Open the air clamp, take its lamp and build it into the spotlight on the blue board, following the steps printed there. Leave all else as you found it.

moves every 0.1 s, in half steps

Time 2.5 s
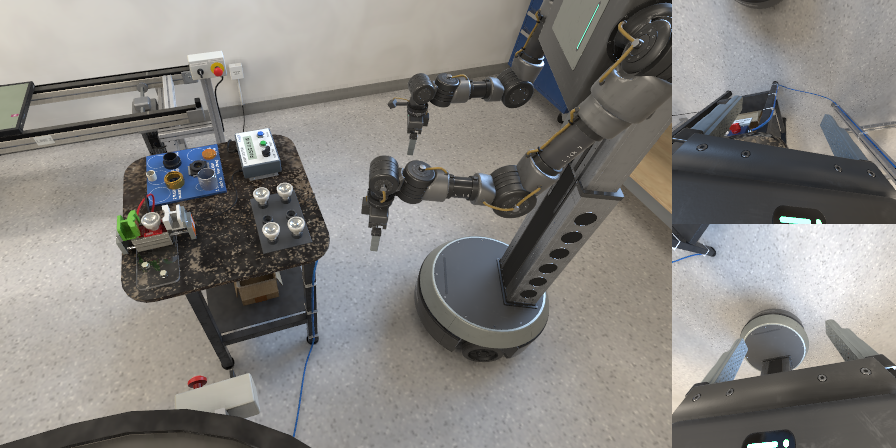C549 R573728542500600500513500599110e650676550 L533719432500600500487500401110e611670426

R500500500500500500487
R502496513502502508500 L504512489500506500500
R504492533503506523468 L514532471500516500500
R507486557507510541500 L526558446500528500500
R509478577508514555467 L538578425500538500500
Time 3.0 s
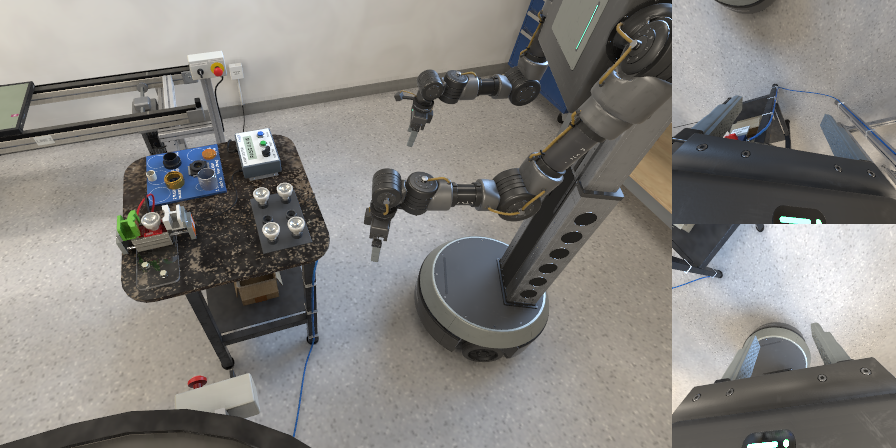C549 R573726550482598503517500599067e658677555 L536727425500600500475500403110e613671424

R512472588507516564500 L545590413500544500500
R512470592504516565475 L552592410500548500500
R512468592503516566500 L560590412499550502500
R512466592502516568500e616466546 L569586413499550502500
R513464593501514570500 L580580417500542500500
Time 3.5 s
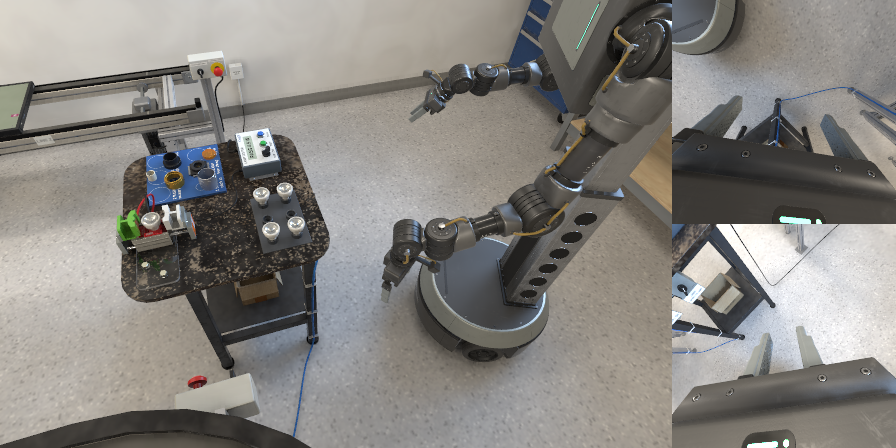C549 R576719571435575512528510595034e687672570 L551749404500600500438500421110e623674414

R517464591501512567500 L588572419500532500500
R516468576499510557500 L598566425500522500500
R512476555498506543500 L605560429500518500500
R506486534499504525500 L612552433500516500500
R503494515500502512500 L614544438500514500500
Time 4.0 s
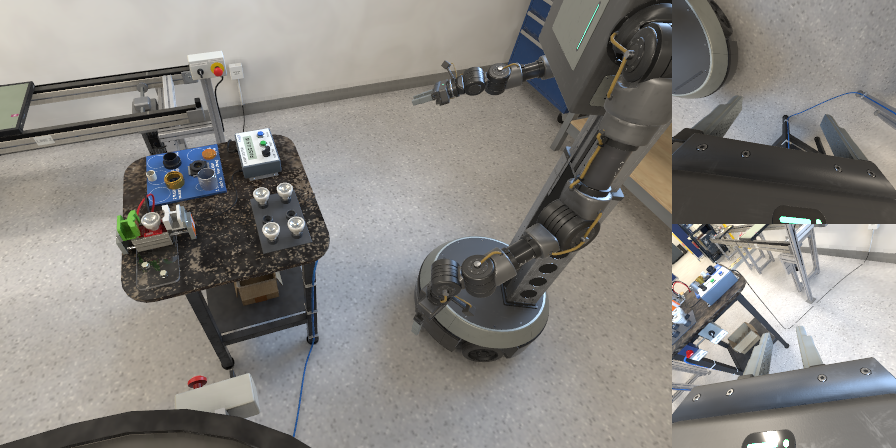C549 R579713586413547516528521594034e701666576 L576763386500600500425500434110e640675404

L619540441500514500500
L622538441500514500500
L622538443500514500500
L616536447500514500500
L598530455500512500500e555486476
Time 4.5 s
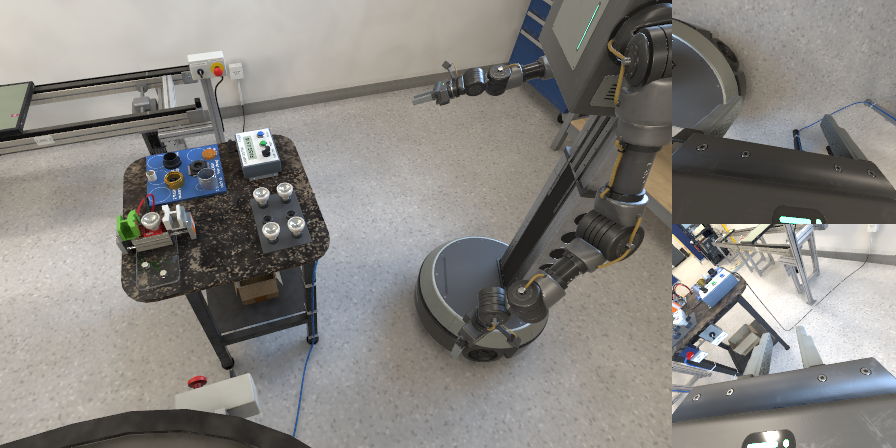C549 R579713586413546516528521594034e702666575 L605773373500600500417500444110e659673396

L570522466500508500500e536490486
L539512481
L518504492500502500500
hold
L500500500
hold
R500502500 L500502500
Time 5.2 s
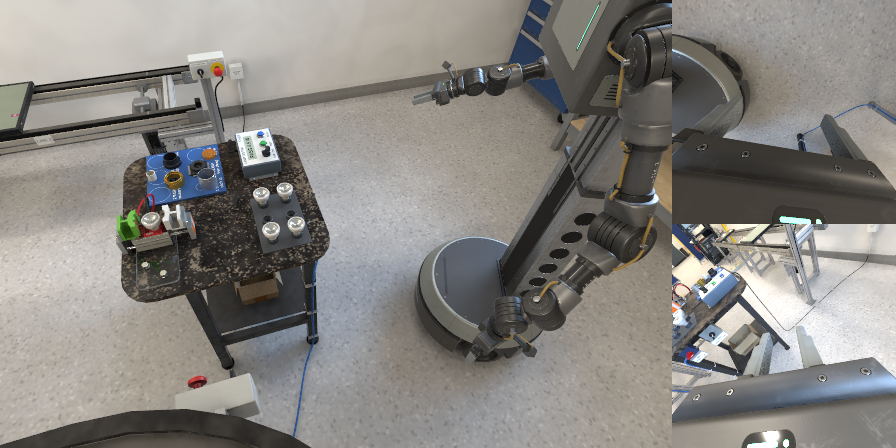C549 R579713586413546516528521594034e701666575 L612775369500600500416500446110e664671394

R500510500e500508500 L500510500e500508500
R500524500e500524500 L500524500e500524500
R500540500e500540500 L499540502e500540500
R500552500e498548499 L500552500e497548501
R500560500e497550498 L500560500e494548499
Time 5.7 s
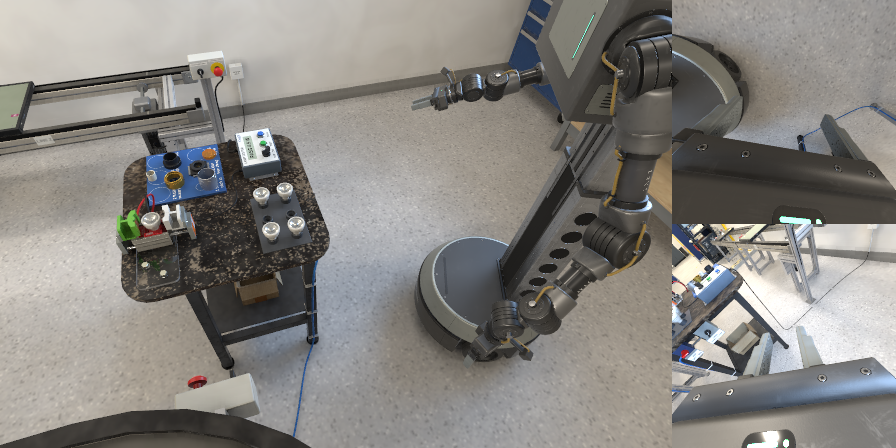C549 R579719586413546516528521594034e701672575 L612780369500600500416500446110e663677393

R500554500e498548499 L500554500e496548500
R500550500e498548499 L499550502e498546499
R500544500e500546500 L500544500e502546501
R500544500e500546500 L500544500e502546501
R500544500e499546502 L500544500e502546501
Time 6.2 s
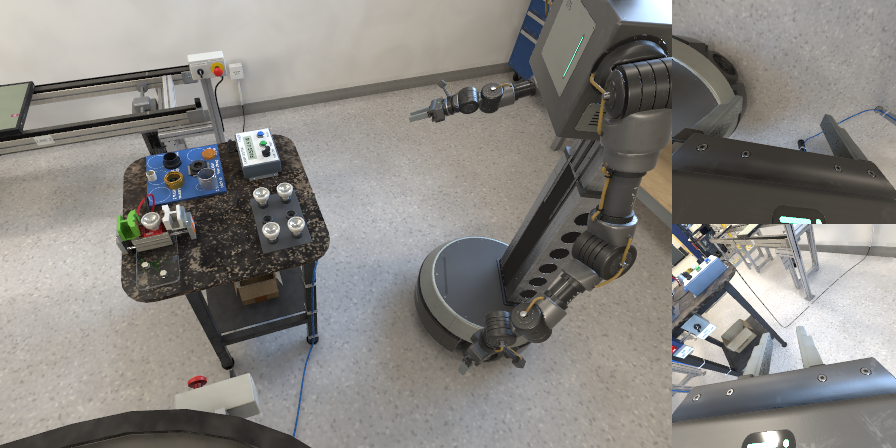C549 R579732586413546516528521594034e701684575 L612794369500600500416500446110e663689393

R500546500e500546500 L500546500e500546500
R500540500e502544501 L500540500e504544500
R500526500e503538502 L500526500e511540502
hold
hold
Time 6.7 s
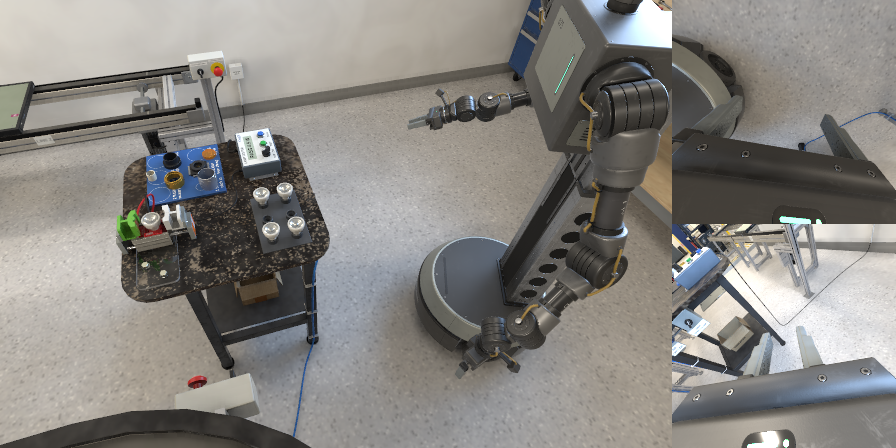C549 R579740586413546516528521594034e702693575 L612802369500600500416500446110e664699394

hold
hold
R500502500
hold
B502500506
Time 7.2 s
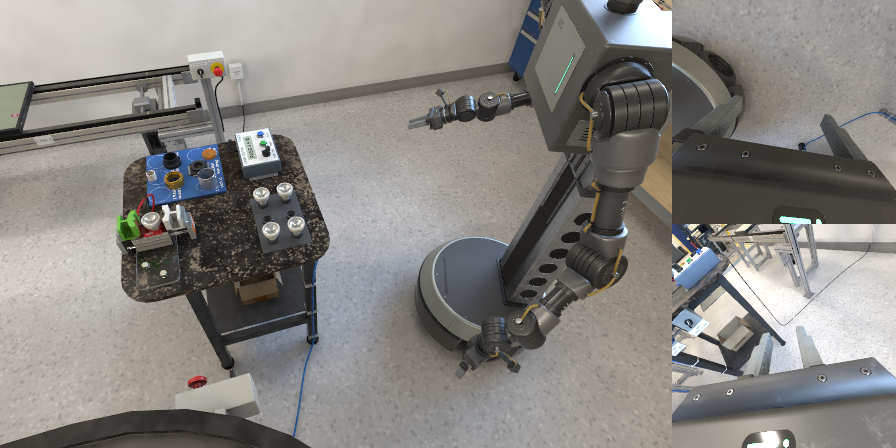C549 R579740586413546516528521594034e701693575 L612802369500600500416500446110e664698394

B505500517
B510500532
R497502498 L501502498 B514501546
B518501559
R497500498 B521501567
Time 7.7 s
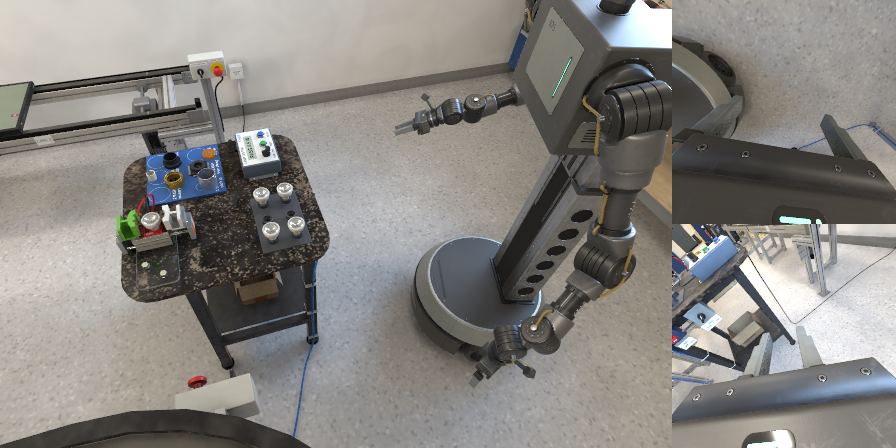C549 R561740574411546505516521596034e684693579 L622802363500600500423500436110e670698393

B523502573
R497500498 L500500500500498500500 B524502578
L503500499 B524502578
B523502573
B522501568
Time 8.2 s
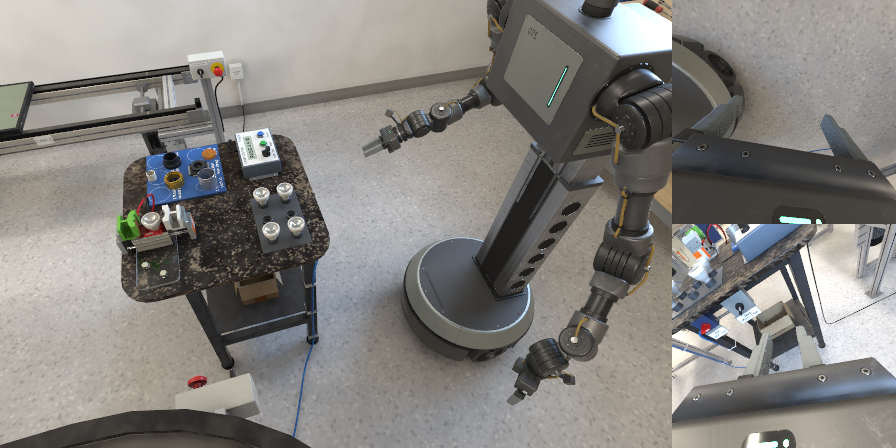C549 R532740544413546483492521597034e646694578 L642802354500600500442500419110e683698396

L500500500 B519501559
R502500501 B516501549
B511501537
R502498504 L499500502 B507500521
L497500501
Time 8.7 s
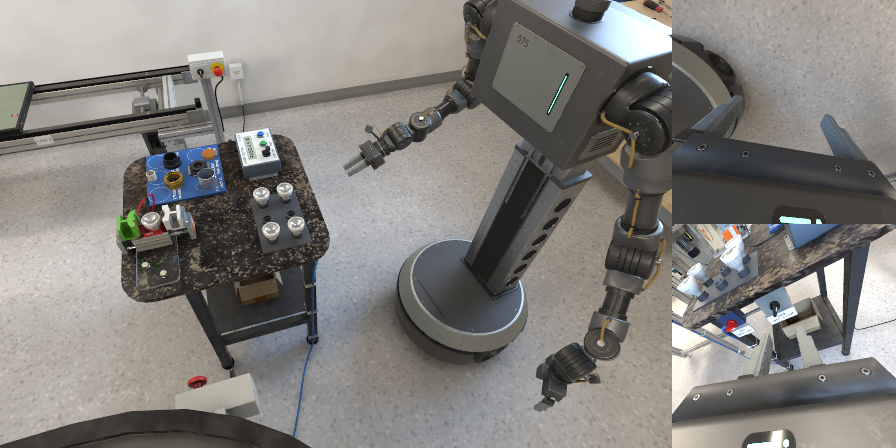C549 R515740517417546468475521594034e625693573 L658802351500600500458500409110e689698400

L497498501500502500500
R501500503
L500500500
hold
hold
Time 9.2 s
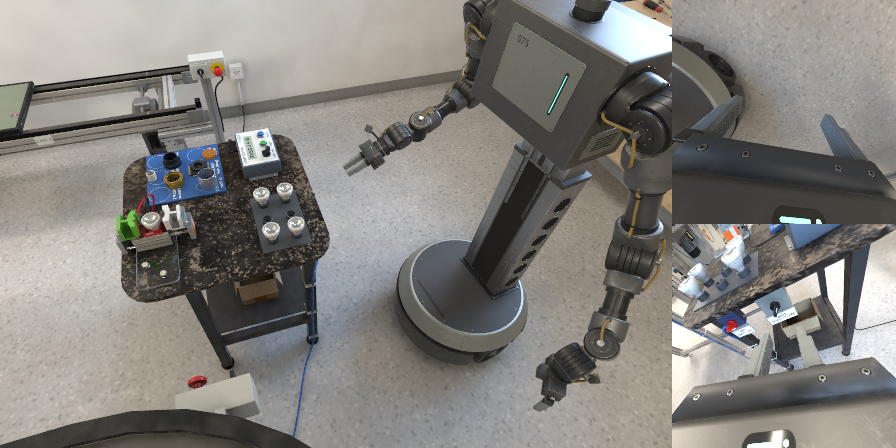C549 R515740518417546467475521594034e625693574 L658802351500600500457500410110e689698399

hold
R483510490489500498500
R460524477480498495500
R435540460467498493500
R421548452460496489500
R418550450457496487500
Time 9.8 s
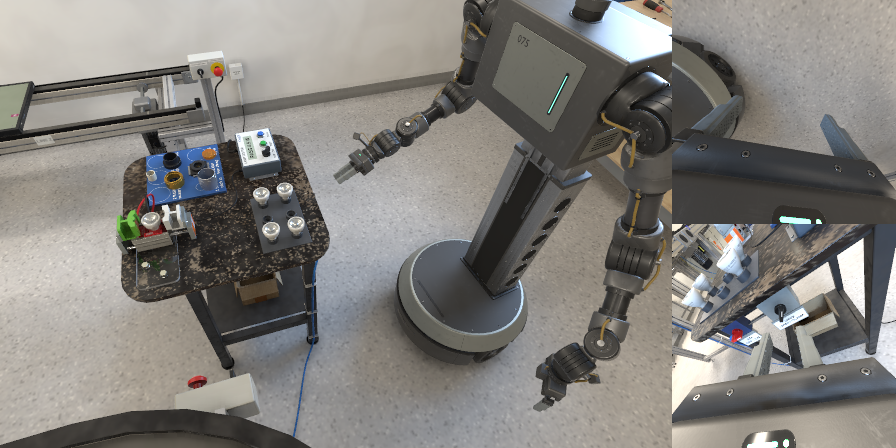C549 R505747511420542458475540588034e613697569 L658802351500600500457500410110e689698399

R423544453461496487500
R436538459474498490500
R446530465
R456524472
R465518477500500500466
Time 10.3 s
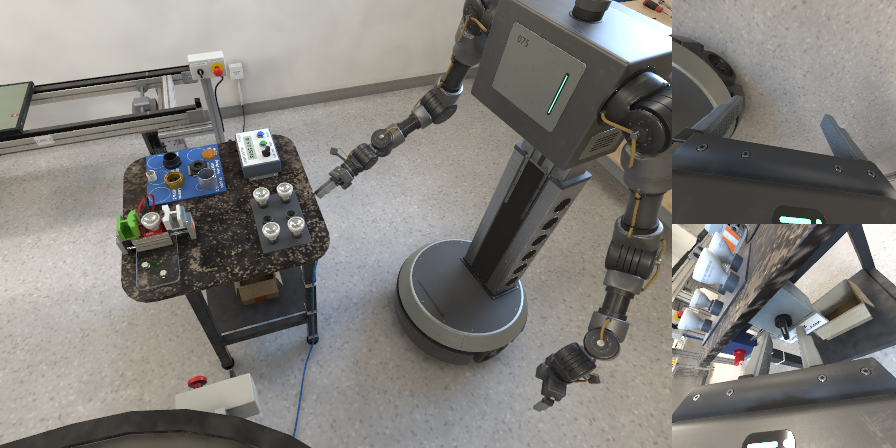C549 R489756501423538449477557579034e594701559 L658802351500600500457500410110e689698399

R480510486
hold
hold
hold
hold
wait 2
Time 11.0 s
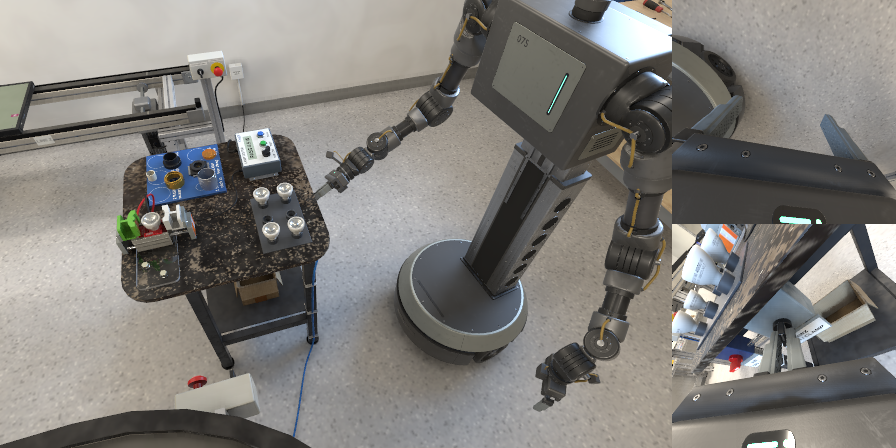C549 R486757500423538449476557579009e592701557 L658802351500600500457500410110e689698399

R501498498514500504500
R501498498532500509500
R500498500556500516500
R500498500573500521500
R500498500585500525500
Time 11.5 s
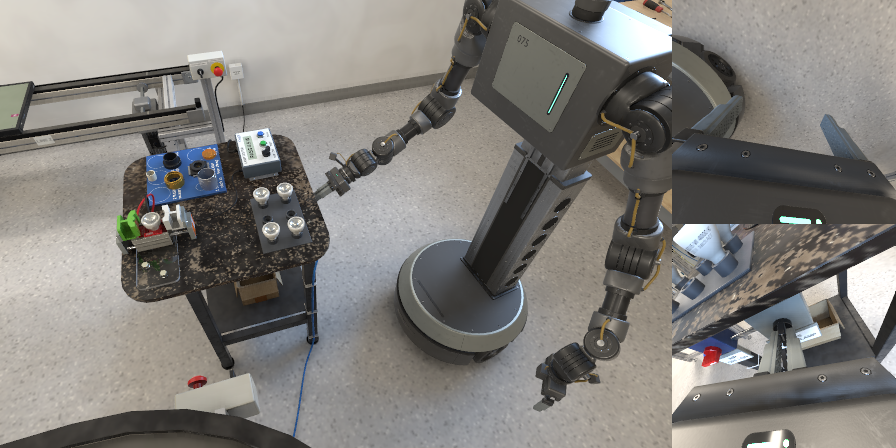C549 R486757500418546466471519594009e593702555 L658802351500600500457500410110e689698399

R500498500591500527500
R500498500591500527500
R500496500585502525500
R500496500569502521500
R501496498551502515500
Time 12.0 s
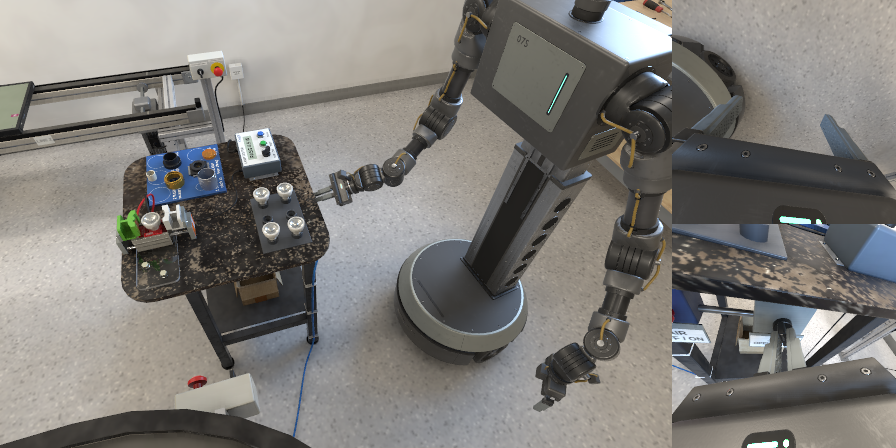C549 R486757500409541496474451583009e593704542 L658802351500600500457500410110e689698399

R499496497528500507500
hold
hold
hold
R500500500
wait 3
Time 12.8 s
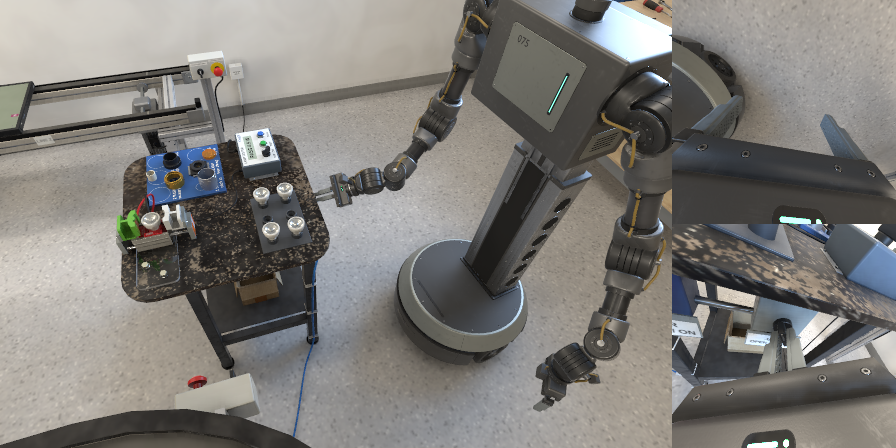C549 R486757500408539499475444579009e592704539 L658802351500600500457500410110e689698399

R500500500500500500523
hold
hold
hold
hold
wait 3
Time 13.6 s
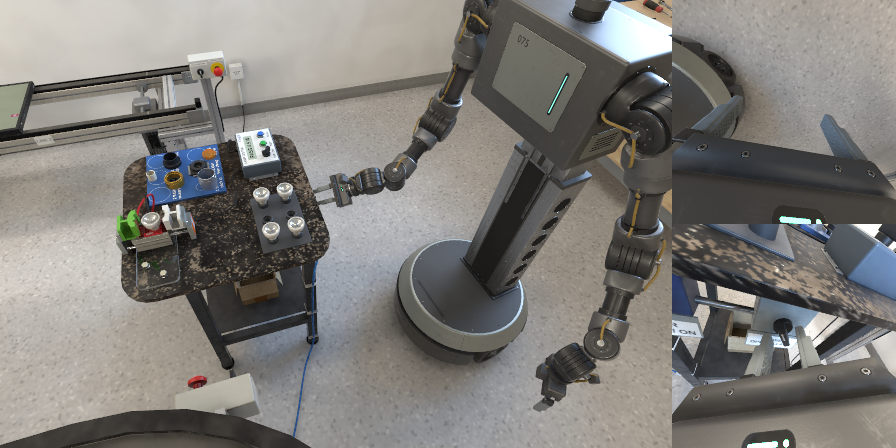C549 R486757500408539499475444579032e592704539 L658802351500600500457500410110e689698399

R512494500
R535482499
R559468502498500499506
R568450509498500496500
R554432519493500492525
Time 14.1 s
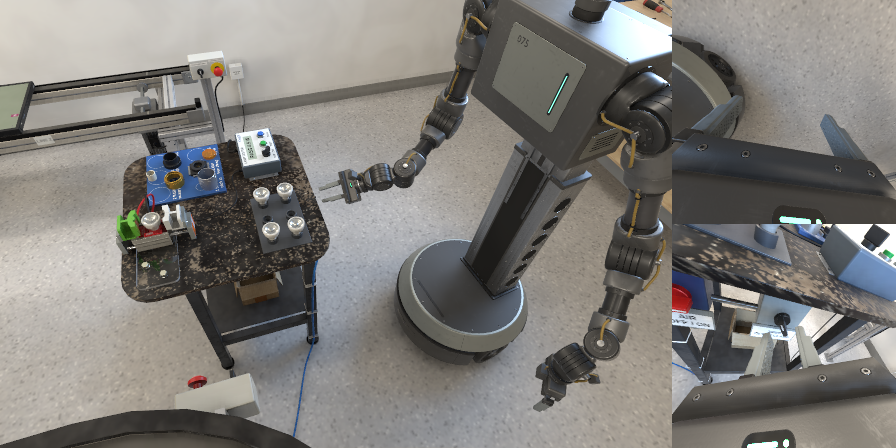C549 R495752501408540499475445580038e600704544 L658802351500600500457500410110e689698399

R519414536488498484500
R485398551481496477527
R465384561476494473500
R464384558477494471530
R472404549483496477500e440456600
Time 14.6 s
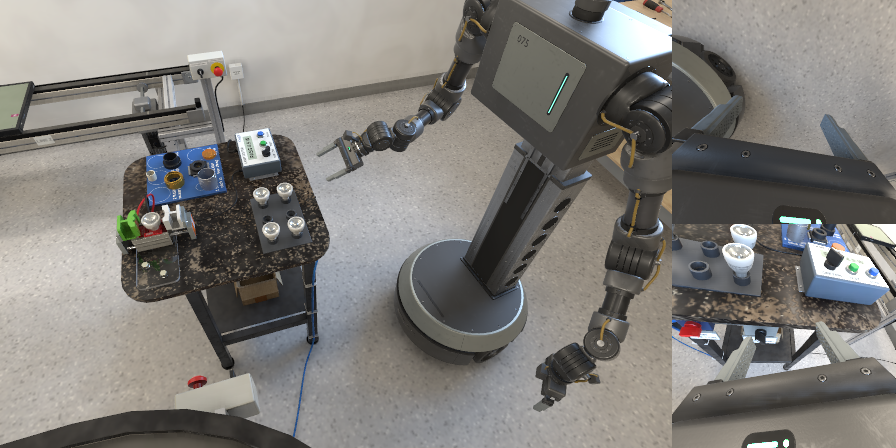C549 R494727512418556489463463586092e598699566 L658802351500600500457500410110e689698399

R479428536489498482500e440454588
R481442528490498485500e432444586
R481444526490498485509e421432586
R481444528490498485500e405420581
R483446529493498484500e394412573
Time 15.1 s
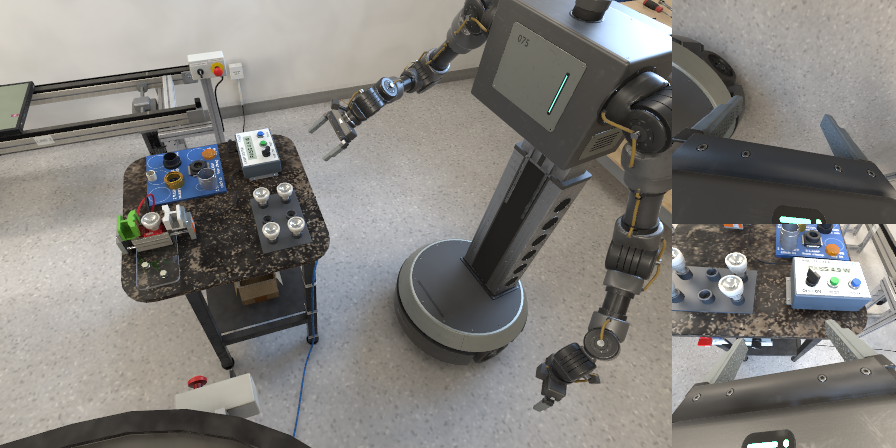C549 R490713519425564483458475587110e581684587 L658802351500600500457500410110e689698399

R484446532493500484500e394408557
R483446534491500483500e403410541
R483444534490500481500
R479428541488498477500e413390535
R473408551488500472500e415348552
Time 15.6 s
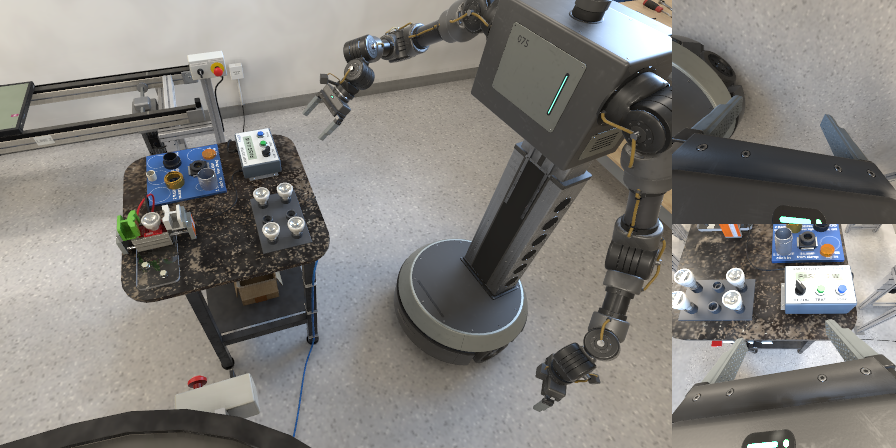C549 R486699526434571477455487588110e559663598 L658802351500600500457500410110e689699399

R477416549490500473500e438350552
R484438537491502479500e465386537
R492466518e486442517
R495484509
hold
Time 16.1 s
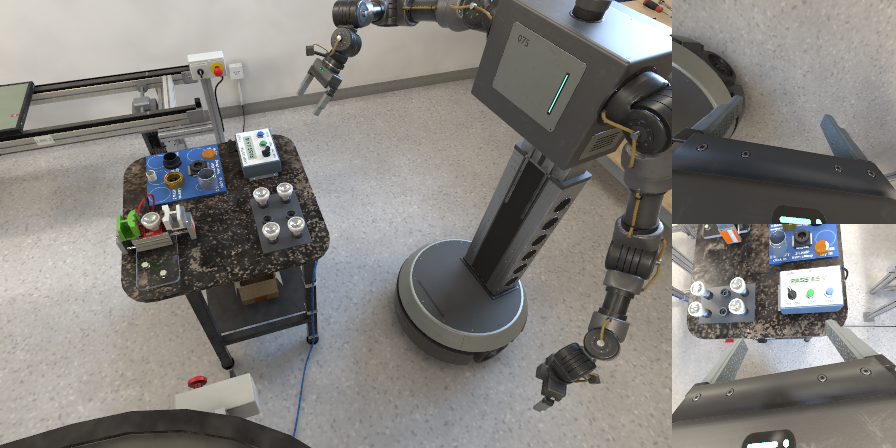C549 R482684534445579472454500589110e551640605 L658802351500600500457500410110e689698399

hold
hold
hold
R501500503503496499500
R499504509506492497500e495486501
R499510518510488494500e494474506
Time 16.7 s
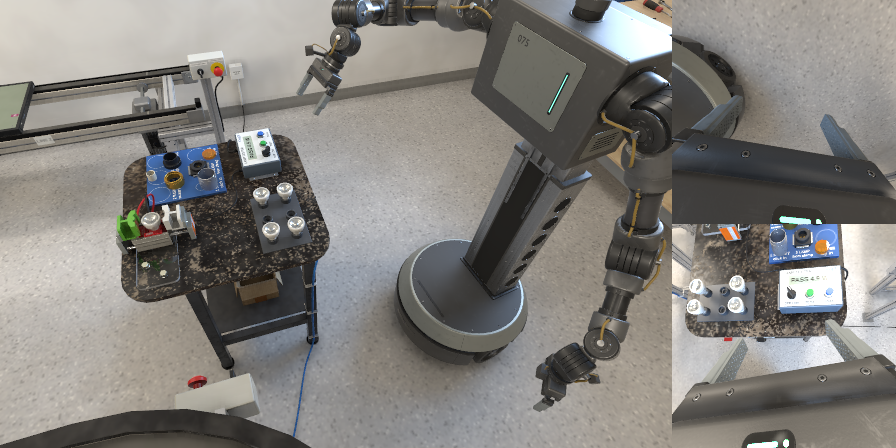C549 R482684535446580472452499588110e550639605 L658802351500600500457500410110e689698399

R497514529514482492500e493464508
R499516541519478490500e494456510
R500518556521474487500e496446514
R502518573522472485500e502440517
R505514593523470483500e509434521
